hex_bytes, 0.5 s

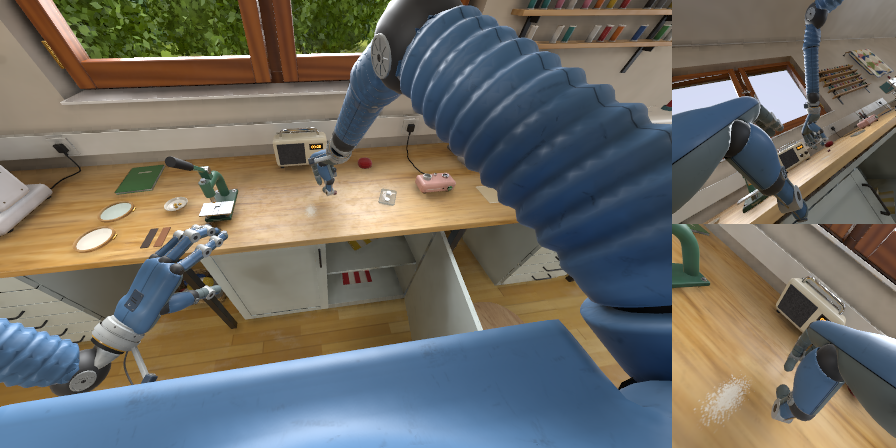R -52 595 783, 0 100 0, -42 0 91, 18, tips 30 44 176, 31 106 178, 11 70 120, -18 64 106. L -344 549 360, 40 50 77, -22 87 -45, 154, tips 27 17 196, 37 -167 198, 7 -168 200, -22 -169 194. Head -8 46. Camera 1467, 0 72 69, 100 0 0

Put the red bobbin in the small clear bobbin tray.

6007F38427E8801937E218008008008008008008008008008008008008008007FF800800800000800800800800800800800800800800800800800800
